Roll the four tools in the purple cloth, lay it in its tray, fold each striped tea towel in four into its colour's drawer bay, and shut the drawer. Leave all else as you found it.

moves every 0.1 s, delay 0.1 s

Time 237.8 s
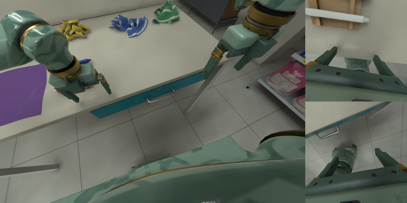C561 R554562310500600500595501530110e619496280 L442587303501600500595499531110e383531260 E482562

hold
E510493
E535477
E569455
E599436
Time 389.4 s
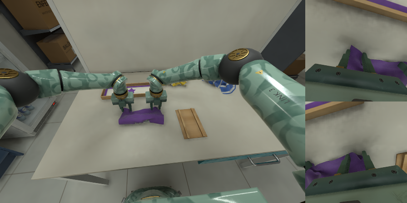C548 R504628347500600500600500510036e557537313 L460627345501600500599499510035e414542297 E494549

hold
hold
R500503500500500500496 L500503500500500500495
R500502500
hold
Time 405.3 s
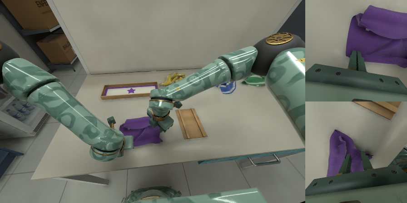C548 R506617310500600506563505422030e570528312 L466625293497595531599500510002e420523297 E494549

R495499509498516501500
R496500509498515500500
R496500509499514500500
R496499508499513500500
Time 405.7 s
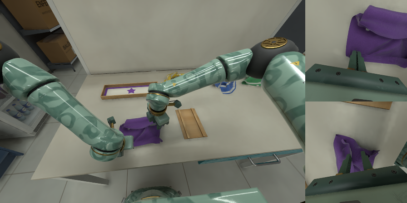C548 R504617314500600503541502409030e569531312 L466625293497595531599500510002e420523297 E494549

R496499507499512500500
R497499506499511500500
R497499505499510500500
R498499504499508500500
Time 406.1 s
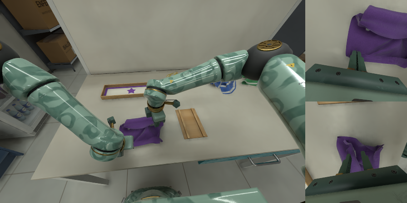C548 R503617317501600501527501404030e569532312 L466625293497595531599500510002e420523297 E494549

R498500503500506500500
R498500502500504500500
R499500502500503500500
hold
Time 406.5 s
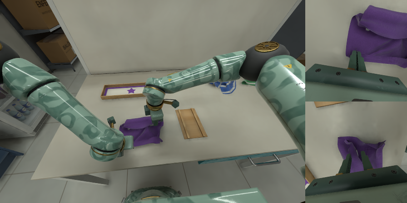C548 R502617318501600500519500402030e568533312 L466625293497595531599500510002e420523297 E494549

hold
R500499499
hold
R500500500500499500497
R499502500
R498504501500499501496
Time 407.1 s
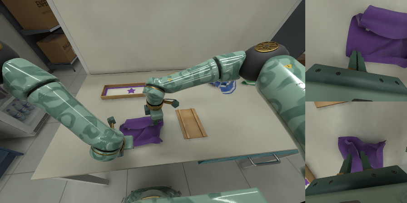C548 R502617319501600500519500402027e568533312 L466625293497595531599500510002e420523297 E494549

R497506502500498501500
R497507502500498501500
R497506501500498500500
R497504501
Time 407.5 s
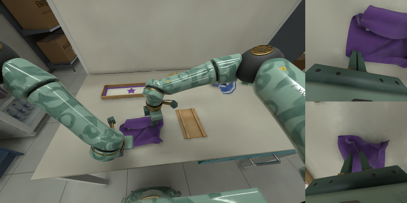C548 R501620319500600500521500402023e567535313 L466625293497595531599500510002e420523297 E494549

R498502500501499500500
R499501500501499501503
R500500500500500500497
R500499500500500500495
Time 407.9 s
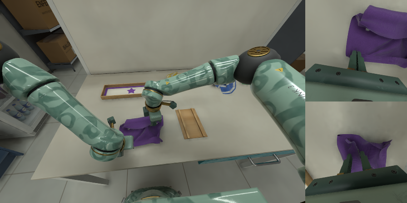C548 R500621320499600501523501403022e566536313 L466625293497595531599500510002e420523297 E494549

R500499500500500500500
hold
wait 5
R500501499
R500502499
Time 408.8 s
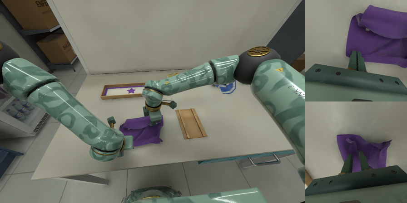C548 R500621320500600500522500403021e566536313 L466625293497595531599500510002e420523297 E494549

R500503499
R500504500
R500504500
R500504499
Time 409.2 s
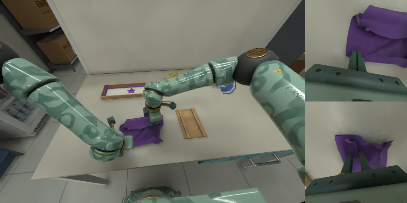C548 R500623320500600500522500403021e566537313 L466625293497595531599500510002e420523297 E494549

R500505499
R500499499
L500500500
hold
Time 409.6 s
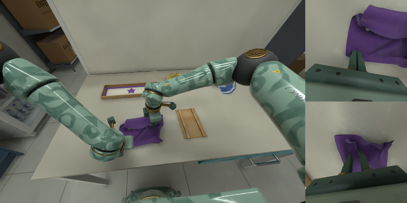C548 R500622320499600501522501403021e566537313 L466625293497595531599500510002e420523297 E494549

hold
hold
hold
R500497499500501500503
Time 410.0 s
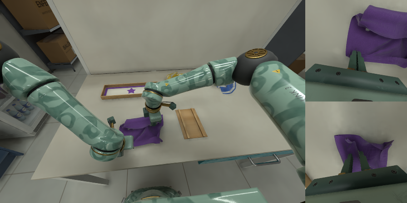C548 R500623319500600500522500403021e566537313 L466625294497595531599500510002e420523297 E494549

R499494499500501500509
R498491500
R497490500500500500506
R496491500
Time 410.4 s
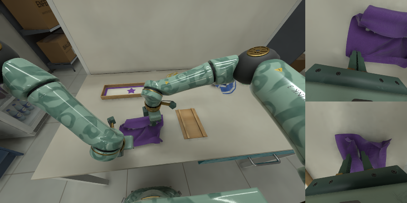C548 R499620319500600500521500402036e566536313 L466625293497595531599500510002e420523297 E494549

R496494500500500500506
R494496501
R491497501500501500508
R486498501
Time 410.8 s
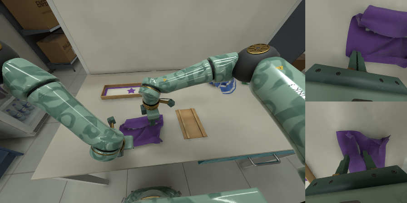C548 R496617320500600500521500402050e563534313 L466625293497595531599500510002e420523297 E494549

R483499501500500500508
R481499501500500500500
R480499501500501500506
R481500501
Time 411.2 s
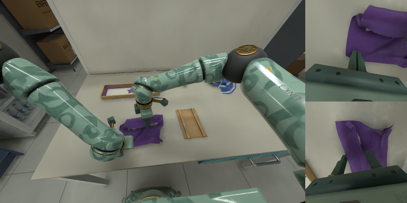C548 R490617321500600500520500402064e558535313 L466625293497595531599500510002e420523297 E494549

R483500501
R487500501
R491500500
R495502499
